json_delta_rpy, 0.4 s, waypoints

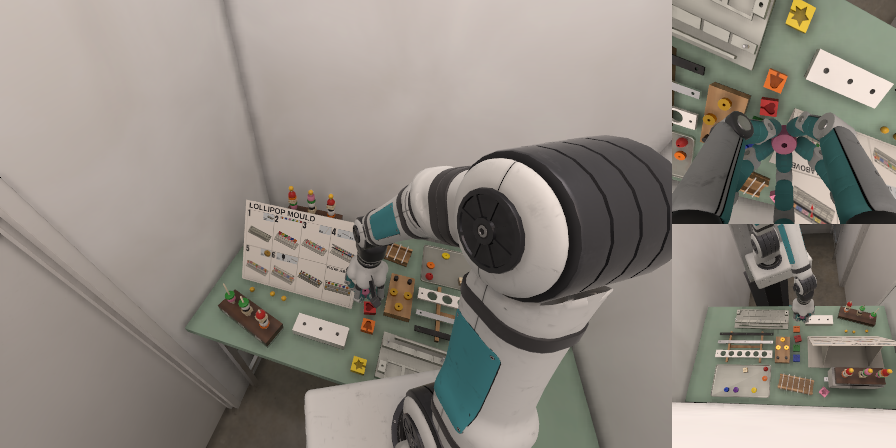R 409 38 192, 0 -1 -100, 84 55 0, 20, tips 0 -18 146, 18 -6 146, 11 14 146, -10 14 146, -17 -5 147. Base. Camera 21 176 878, 69 -10 -72, -14 -99 0

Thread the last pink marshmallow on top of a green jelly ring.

{"arm": {"position": {"x": 1.7, "y": 147.5, "z": 14.1}, "rotation": {"roll": 0.8, "pitch": 0.3, "yaw": -3.7}, "grip": 0.03, "thumb": {"thumb_x": 0.0, "thumb_y": 10.9, "thumb_z": -5.3}, "index": {"index_x": -14.9, "index_y": 3.6, "index_z": -8.0}, "middle": {"middle_x": -8.4, "middle_y": -12.7, "middle_z": -8.0}, "ring": {"ring_x": 8.7, "ring_y": -12.6, "ring_z": -8.0}, "little": {"little_x": 14.9, "little_y": 4.4, "little_z": -8.0}}, "base": {"forward": 0.1, "left": -0.1, "turn_left": 0.0}}
